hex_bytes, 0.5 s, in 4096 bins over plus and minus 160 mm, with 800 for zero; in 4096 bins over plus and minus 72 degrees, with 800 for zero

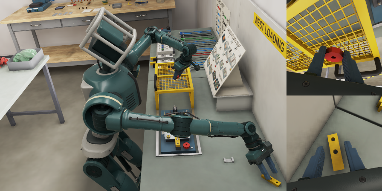R 436 944 821, 40 77 -50, -79 0 -62, 39. L 117 787 1458, -32 89 32, -71 0 -71, 32. Base. Camera 986, -6 52 85, 99 11 0

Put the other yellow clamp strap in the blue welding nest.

7897FE9177F880B7F9BA7800800800800800800FFF800800800
